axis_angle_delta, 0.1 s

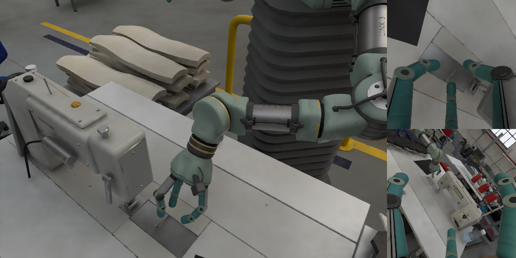R 427 -103 419, 21 97 -16, 96 -17 22, 142, tips 0 -82 147, 71 41 147, -71 41 147. L 526 518 95, 44 32 -84, 78 34 53, 44, tips 0 30 147, 26 -15 147, -26 -15 147. Camera 510 860 623, -8 -75 -65, -99 12 -2

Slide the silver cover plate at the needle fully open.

right position: 0.0 0.0 0.0
left position: 2.4 -0.7 -2.6; rotation: -0.24 0.80 -0.55 0.1; gripper: 4.5; index: 0.0 0.0 0.0; middle: 0.0 0.0 0.0
